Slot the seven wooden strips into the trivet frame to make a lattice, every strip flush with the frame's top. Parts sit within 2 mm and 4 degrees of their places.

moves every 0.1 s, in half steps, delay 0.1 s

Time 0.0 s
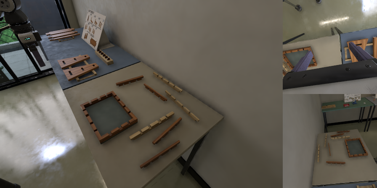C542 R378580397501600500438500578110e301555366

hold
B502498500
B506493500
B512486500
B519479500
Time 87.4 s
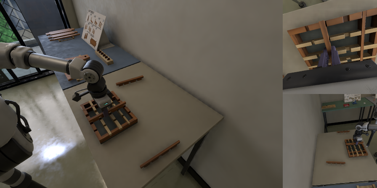C542 R453628355501600500441501581010e365549351

R502504500
R500506500
R500506500
R500506500
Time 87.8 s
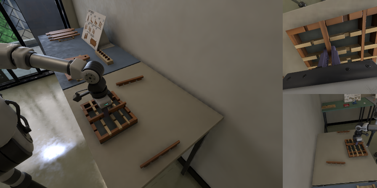C542 R454629355501600500442501581010e365549352

R500506500
R500508500
R500508500
R500508500
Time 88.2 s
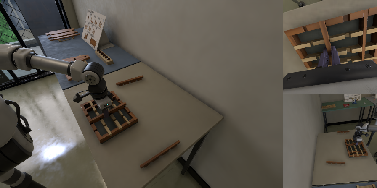C542 R453630355501600500442501581010e366550352

R500506500
R500504500
R500504500
hold
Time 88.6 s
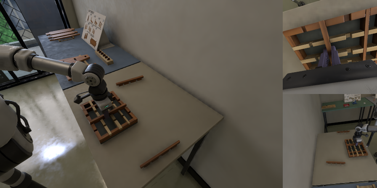C542 R454632355501600500442501581010e366551352

hold
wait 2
R498502500500500502500
hold
R500502500
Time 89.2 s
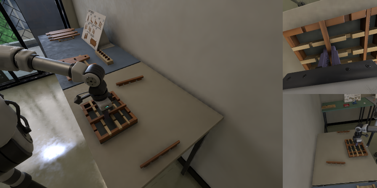C542 R453632355501600500442500581010e366551352

R500504500
R500504500
R500506500
hold
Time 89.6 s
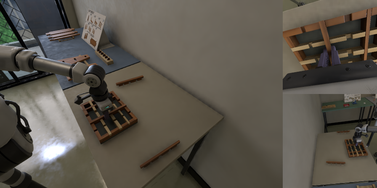C542 R453633355500600500442500581010e366551353

R500504500
R500504502
R500506502
hold
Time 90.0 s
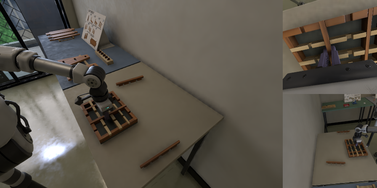C542 R453634355500600500442501581010e366551353

R500504500
R500504500
R500506500
R500506500
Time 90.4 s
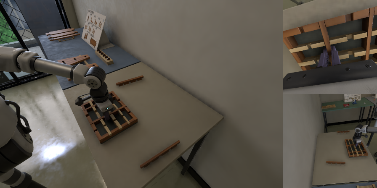C542 R453635355500600500442500581010e367552353

R500506500
R500506500
R500506500500500500500
R500508500
R500500500
hold
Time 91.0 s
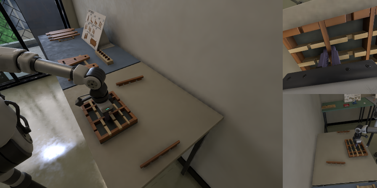C542 R453635355501600500442500581010e367552353

hold
hold
hold
hold
R500500500500500500515
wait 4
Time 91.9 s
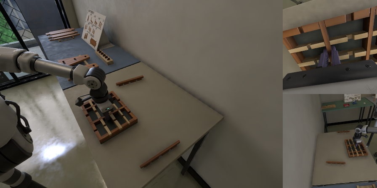C542 R453635355501600500442500581017e366552353

hold
R500498500
R500496500
R500488500
R498478500
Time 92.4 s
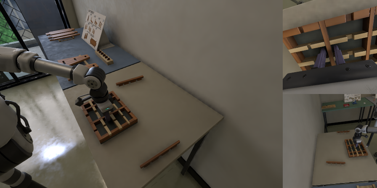C542 R453635355501600500442500581025e366552353

R498470500
R500470500
R502476500
R502484502
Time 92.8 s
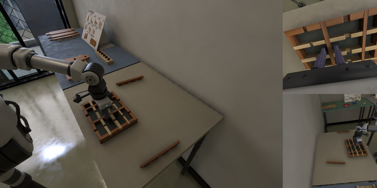C542 R453629355501600500442500581025e366549352

hold
R500496500
hold
R500500500
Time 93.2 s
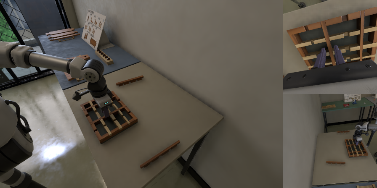C542 R453627356501600500442500581025e366548351

hold
hold
R505498497
R510494492
R519490487
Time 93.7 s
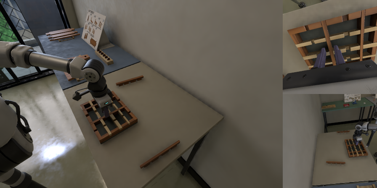C542 R454627355501600500442500581025e366548352

R528486481500500500504
R540484475500502500500
R551484469
R565490462500502500500
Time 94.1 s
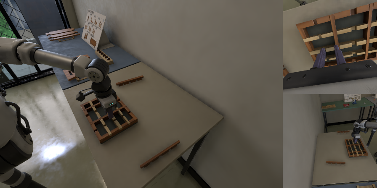C542 R460624351501600500442500582029e371546355

R576494456500502500500
R579496450500504500500
R580496447
R580498447
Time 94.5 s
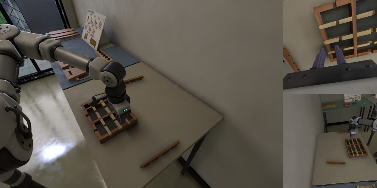C542 R475623342500600500444500583029e388545365

R582498449500502498500
R582500449
R582498449500504500500
R582498449
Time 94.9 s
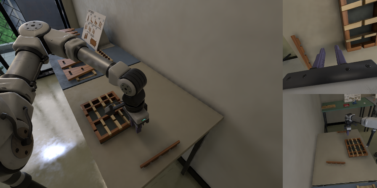C542 R492623331501600501445500583029e410545371

R582496449
R580498449498502498500
R577502450498504498500
R568508456
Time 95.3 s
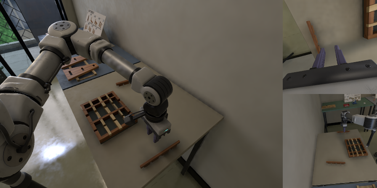C542 R510622319501600500447500585029e438546371

R556516464
R535526478
R516534491
R504528499
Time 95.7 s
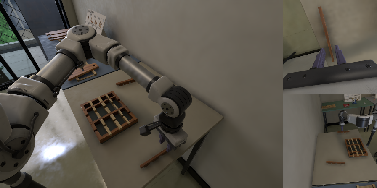C542 R518626314501600500447500585029e448548369

R500518500
R500508500
hold
hold
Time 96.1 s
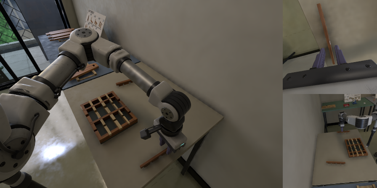C542 R518629314501600500447500585029e449550370

R500504500
R500508500
R498518498
R498524498500502500500
R500528500
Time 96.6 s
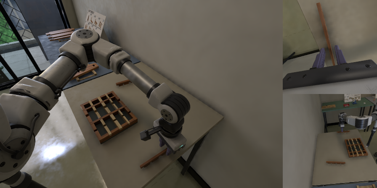C542 R518632314501600500447500585029e449551370

R502526500
R500522500
R500514500
R500506500
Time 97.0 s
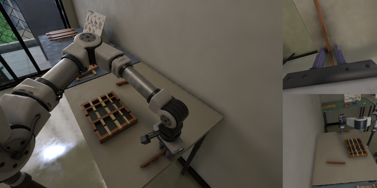C542 R518637314501600500448500585029e451554370

hold
hold
R500500500500500500487
hold
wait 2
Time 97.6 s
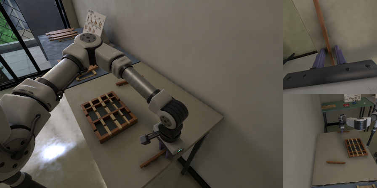C542 R518637314501600500448500585022e451554370

hold
hold
R500500500500500500484
hold
hold
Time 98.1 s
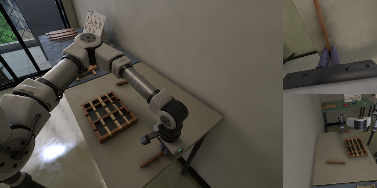C542 R518637314501600500448500585008e451554370

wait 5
R502496500
R502490500
R500478500
R496468499
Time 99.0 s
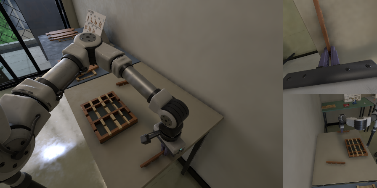C542 R518636314501600500448500585007e451554370

R496454501500498500500
R495448503500496500500
R491452506500486500500
R486464507500476502500
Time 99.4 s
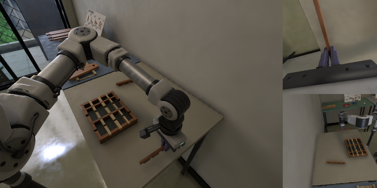C542 R518627314501600500446501584007e448549370

R482480511500470502500
R482492511500468500500
R479500512500468500500
R480502510500468500500
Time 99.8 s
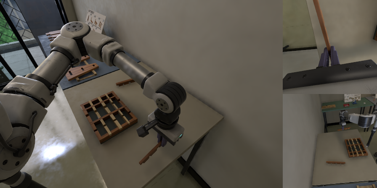C542 R514623316501600500429500571007e444545370

R480502510500468500500
R480500510500468500500
R480500510500468500500
R480500510500468500500
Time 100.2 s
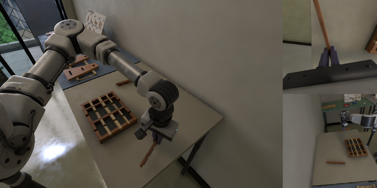C542 R510623319501600501415500553007e439544371

R480500510500468500500
R479500512500468502500
R479500512500468502500
R480500510500468500500
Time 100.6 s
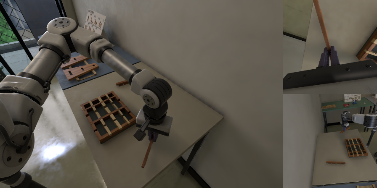C542 R506623321500600501405500533007e434542371

R480500510500468500500
R480500510500468500500
R480500510500468500500
R480498510500468500500
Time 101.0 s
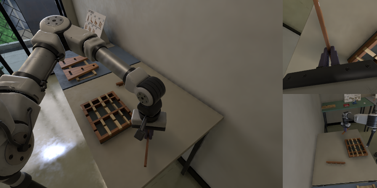C542 R502623323500600501401500510007e429541371

R480498510500468500500
R479500512500468500500
R479502512500466500500
R480502510500466500500
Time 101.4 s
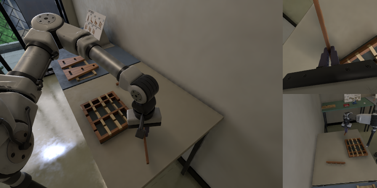C542 R498623326500600501401500487007e424539371

R480502510500468500500
R480500510500468500500
R479500512500468500500
R479500512500468500500e474500497
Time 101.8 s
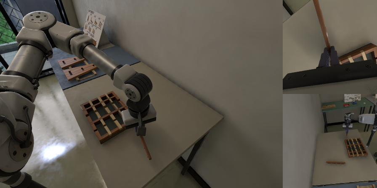C542 R494623328500600501406500465007e418538370

R479500512500468500500e471518502
R480498510500468500500e468532506
R480500510500468500500e469524502
R478500510500468500500e474508495
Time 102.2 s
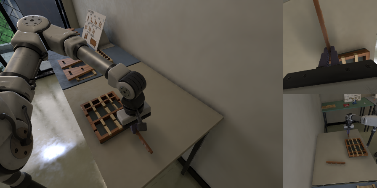C542 R490623330500600501417500444007e412541370

R478500510500468500500
R479498512500468500500
R481500513500468500500
R481500513500468502500
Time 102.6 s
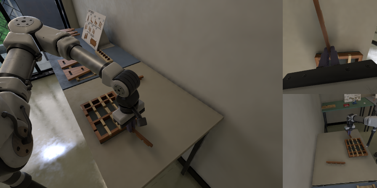C542 R485623333500600501432500427007e406541369

R479500512500468502500
R479500512500468500500
R480500510500468500500
R480500510500468500500
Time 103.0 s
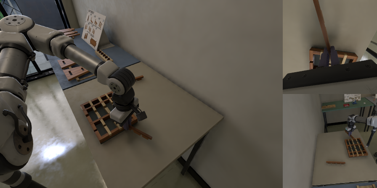C542 R481623335499600501450500413007e401540368

R480500508500468500500
R480500508500468500500
R480500510500468500500
R479500512500468500500
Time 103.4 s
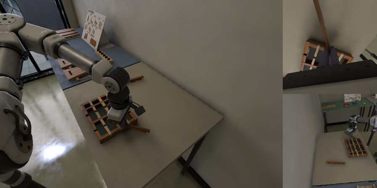C542 R477623337499600500471500404007e396538366

R479500512502468500500
R479500512502468500500e469516494
R479498512500468500500e464536497
R479498512500466500500e464530495
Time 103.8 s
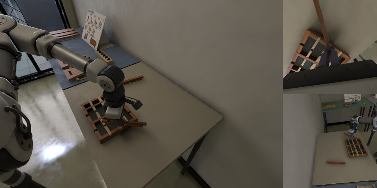C542 R473623340499600501493501400007e390538364

R479500512500466500500
R480502510500468500500
R480500510500468500500
R478500510500468500500
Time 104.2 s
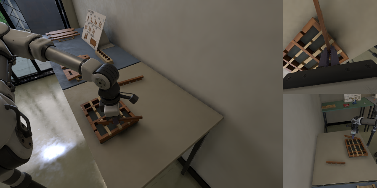C542 R469623342499600500517500401007e383542362

R478500510500468500500
R480500510500468500500
R480500510500468500500
R480500510500468500500
